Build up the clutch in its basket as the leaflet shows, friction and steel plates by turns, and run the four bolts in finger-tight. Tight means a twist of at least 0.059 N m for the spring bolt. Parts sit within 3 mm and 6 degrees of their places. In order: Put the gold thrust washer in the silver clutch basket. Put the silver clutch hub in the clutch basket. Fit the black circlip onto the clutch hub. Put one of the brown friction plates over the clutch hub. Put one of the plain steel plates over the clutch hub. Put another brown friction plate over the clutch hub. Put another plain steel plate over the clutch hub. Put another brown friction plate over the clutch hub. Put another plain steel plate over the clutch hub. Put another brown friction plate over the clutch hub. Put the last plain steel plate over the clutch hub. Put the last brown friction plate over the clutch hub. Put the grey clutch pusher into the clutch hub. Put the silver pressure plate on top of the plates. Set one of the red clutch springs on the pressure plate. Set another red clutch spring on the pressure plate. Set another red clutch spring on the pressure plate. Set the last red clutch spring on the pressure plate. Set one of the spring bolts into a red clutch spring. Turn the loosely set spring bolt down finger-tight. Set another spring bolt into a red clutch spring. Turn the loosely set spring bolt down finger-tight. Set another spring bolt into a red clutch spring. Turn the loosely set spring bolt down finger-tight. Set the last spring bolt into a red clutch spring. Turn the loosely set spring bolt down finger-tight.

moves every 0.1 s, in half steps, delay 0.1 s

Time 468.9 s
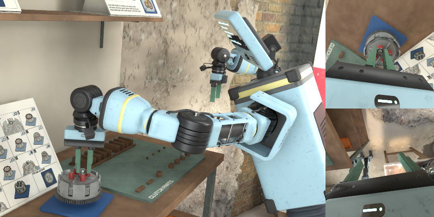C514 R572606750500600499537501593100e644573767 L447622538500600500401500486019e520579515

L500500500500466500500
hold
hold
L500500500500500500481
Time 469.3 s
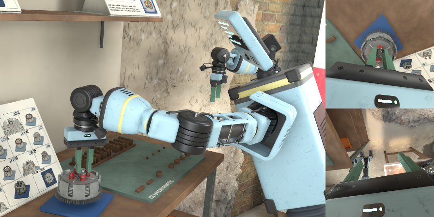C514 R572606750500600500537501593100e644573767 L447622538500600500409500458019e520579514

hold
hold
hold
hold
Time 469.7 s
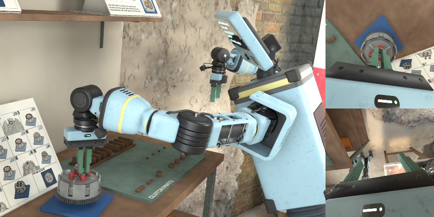C514 R572606750500600500537501593100e644573767 L447622538500600500409500458009e520579515

L500502500
L500502500500504500500
L500502500500524500500
L500502500500546500500
L500502500500574500500
Re500500498 L500502500500596500500e500494500
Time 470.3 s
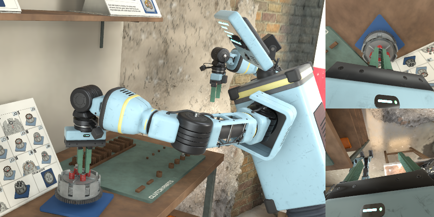C514 R572606750500600500537501593100e644573767 L447622538500600500403500475009e520579515

L502502500500606500500
L502502500500608500500
L500502500500608500500
L500502500500608498500
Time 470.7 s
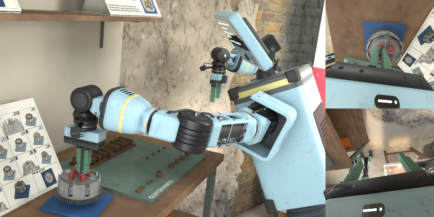C514 R572606750500600500537501593100e644573767 L447622538499600500412500548009e520579514

L502502500500608500500
L502502500500608500500
Re500500498 L502502500500608500500e502496500
L502502500500606500500
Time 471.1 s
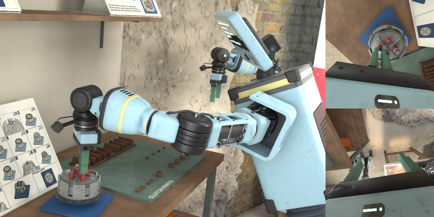C514 R572606750500600500537501593100e644573767 L447622538499600500474500597009e520580515

L502502498500608500500
L502502498500608498500
L502502498498606498500
L502502498498606500500
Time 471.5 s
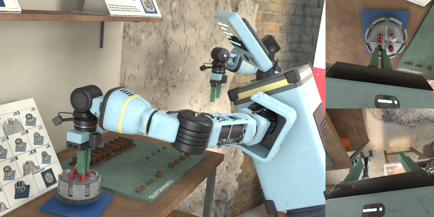C514 R572606750500600500537501593100e644573767 L447622538499600501552500586009e520579515

L502502498500608500500e502496498
L500502498500608500500
L500502498500608498500
L502502498500608500500
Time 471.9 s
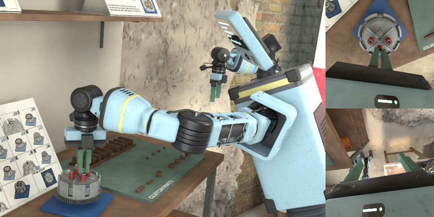C514 R572606750500600500537501593100e644572767 L447622538499600501597500523009e520579514

L502502498500606500500
L500502498500608500500
L500502498498608500500
Re500500498 L500502498498608500500e500494500
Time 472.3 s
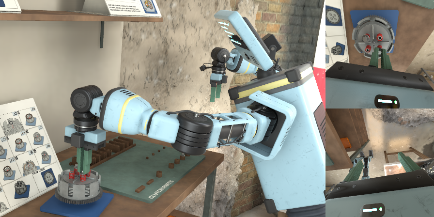C514 R572606750500600499537501593100e644572767 L447622538500600501584501445009e520580514

L500502498500608500500
L500502498500602498500
L500500498500586500500
L500500500498562500500
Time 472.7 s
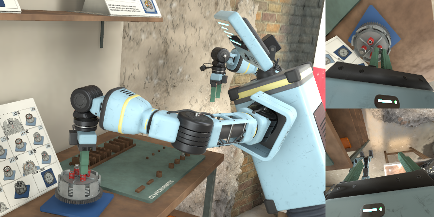C514 R572606750500600499537501593100e644572767 L447622538500600501528501404009e520579514

L500500500500534500500
hold
hold
hold
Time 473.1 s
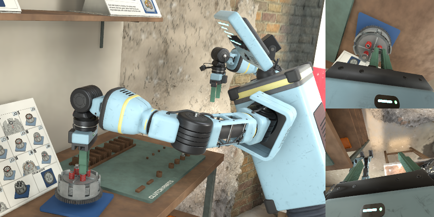C514 R572606750500600500537501593100e644572767 L447622538500600500490500401009e520579514

L500500500500500500514
L500500500500500500510
hold
hold
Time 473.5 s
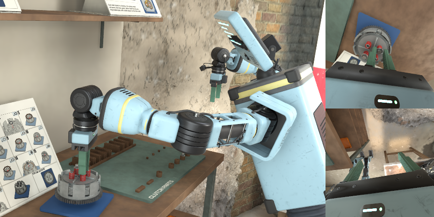C514 R572606750500600500537501593100e644572767 L447622538500600500490500401019e520579514

L500500500500488500500
L500500500500466500500
L500502498500438500500
L500502500500412500500
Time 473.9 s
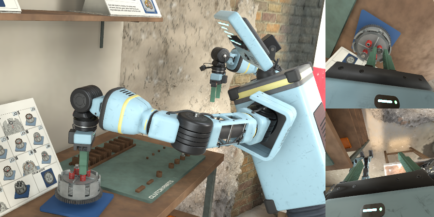C514 R572606750500600500537501593100e644572767 L447622538500600500508500400019e520579514

L500500500500398500500
Re500500498 L500498500500394500500e500494500
L500500500500394500500
L500500500500392500500
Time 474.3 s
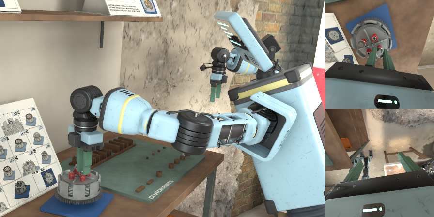C514 R572606750500600500537500593100e644572767 L447623538500600500574500432019e520579514

L500500500500392500500
L500500500500392500500
L500500500500392500500
L500500500500394500500e500494500
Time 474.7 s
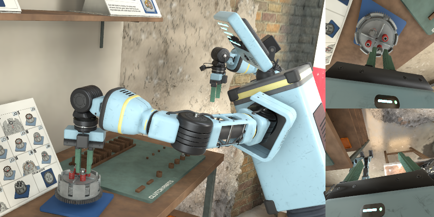C514 R572606750500600500537501593100e644572767 L447622538500600500600500507019e520580514

Re498506502 L500500500500392500500
L500500500500392500500
L500502500500394500500
L498498500500394500500
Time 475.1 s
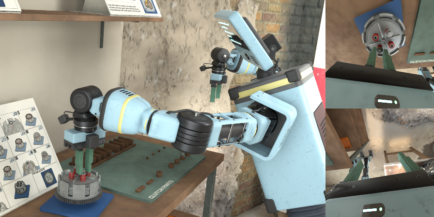C514 R572606750500600499537501593100e644573767 L447623538500600500565500576019e520579514

L500500500500392500500
L500500500500392500500
Re500500498 L500500500500392500500e502494498
L500500500500392500500
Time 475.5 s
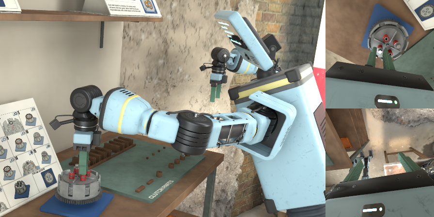C514 R572606750500600500537500593100e644573767 L447623538500600500490500599019e520580515

L500498500500392500500
L500500500500392500500
L500502500500392500500
L500500500500392500500
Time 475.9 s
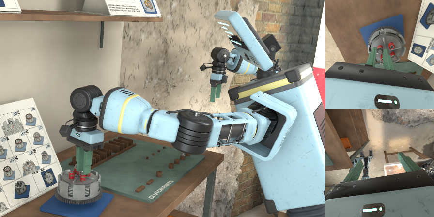C514 R572606750500600500537501593100e644573767 L447623538500600500421500561019e520579514

L500500500500394500500
L500500500500392500500
Re500500498 L500500500500404500500e500494500
L502500500500426498500
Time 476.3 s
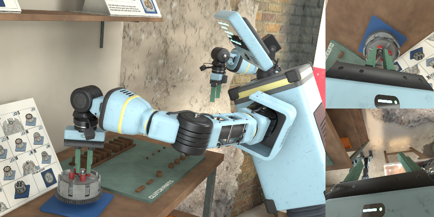C514 R572606750500600500537500593100e644573767 L447623538500600500401500486019e520580514

L500500500500454500500
L500500500500480500500
L500500500
hold
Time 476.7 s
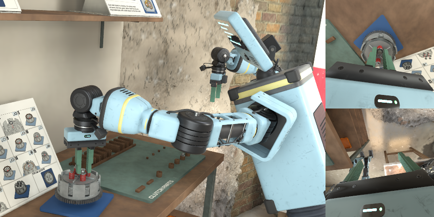C514 R572606750500600500537501593100e644573767 L447623538500600500409500458019e520579514

hold
L500500500500500500481
hold
hold
hold
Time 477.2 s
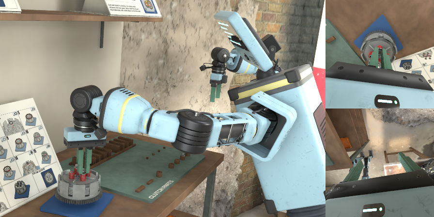C514 R572606750500600500537501593100e644573767 L447623538500600500409500458009e520579514

hold
L500502500
L500502502500512500500
L500502500500534500500
L500502500500562500500
L500502500500588500500
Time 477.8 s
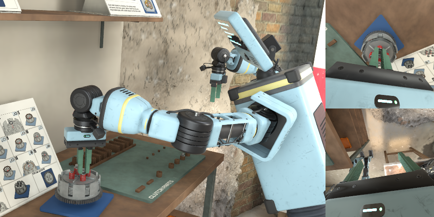C514 R572606750500600500537501593100e644573767 L447623538500600500405500469009e520579515

L500502502500602500500
L500502502500606500500
L502502500500608500500e502498500
L502502500500608500500
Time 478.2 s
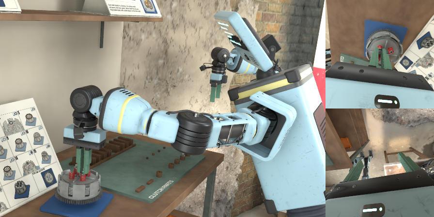C514 R572606750500600500537501593100e644573767 L447623538500600499408500539009e520580515

L502502500500608500500
L502502500500608498500
L502502500500608498500
Re500500498 L502502500500608498500e502496500
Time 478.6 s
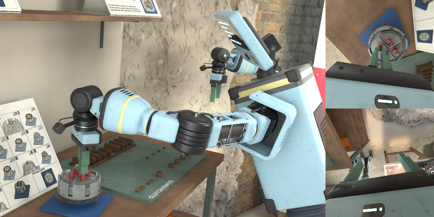C514 R572606750500600499537501593100e644572767 L447623538499600500464500593009e520579515

L502502498500608500500
L502500498500606500500
L502500498500606500500
L502500498500608500500
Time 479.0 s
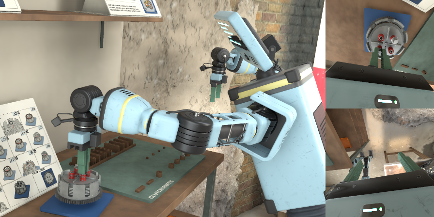C514 R572606750500600499537501593100e644572767 L447623538499600500542500591009e520579515

L502500498498608500500
Re500500498 L502502496498608500500e500494500
L502502496500608498500
L502500496500606498500
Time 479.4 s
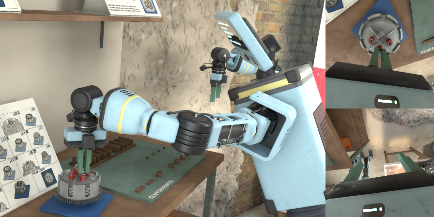C514 R572606750500600500537501593100e644572767 L447623538499600501595501532009e520579514

L500500496498608500500
L500500496498608500500
L502500498500606500500
L500500498500606500500
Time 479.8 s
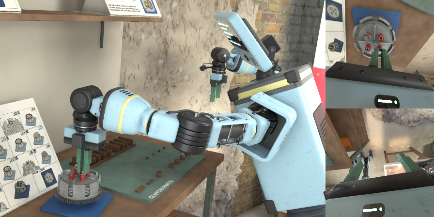C514 R572606750500600500537501593100e644572767 L447623538500600501588500453009e520579515

L500500498500608500500e500494500
Re498506502 L500500498498608500500
L500500498498594500500
L500502498500574500500
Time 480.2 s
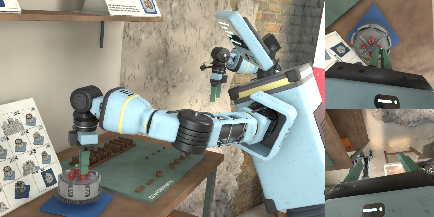C514 R572606750500600500537501593100e644572767 L447623538500600501528500404009e520579514

L500502498500548500500
hold
hold
hold
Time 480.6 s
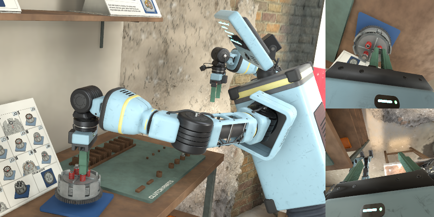C514 R572606750500600500537501593100e644573767 L447623538500600500491500400009e520579514

L500502500500500500515
L500502500500500500510
hold
hold
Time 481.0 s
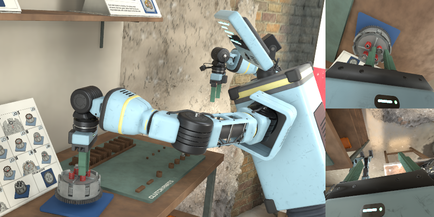C514 R572606750500600500537501593100e644573767 L447623538500600500491500400019e520579514

L500498500500488500500
L500498500500468500500
L500500500500440500500
L500500500500414500500
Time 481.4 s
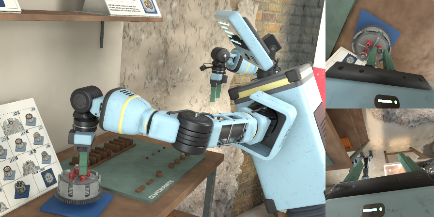C514 R572606750500600500537501593100e644573767 L447623538500600500507500400019e520579514

L500500500500398500500
L500500500500392500500
Re500500498 L500500500500392500500e500494500
L500500500500392500500
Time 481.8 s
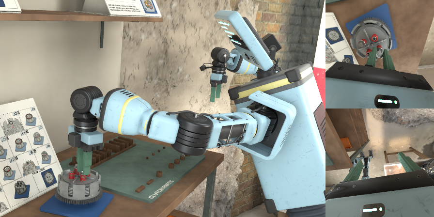C514 R572606750500600500537500593100e644573767 L447623538500600500574500432019e520580514

L500498500500392500500
L500500500500392500500
L500500500500392500500
L500500500500392500500
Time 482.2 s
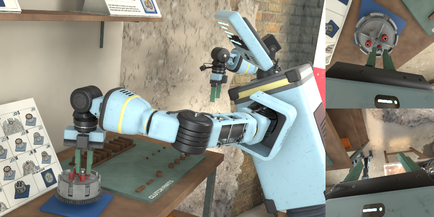C514 R572606750500600500537501593100e644573767 L447623538500600500600500507019e520579514

L500500500500392500500
Re500500498 L500500500500394500500e502494498
L500500500500394500500
L498498500500392502500
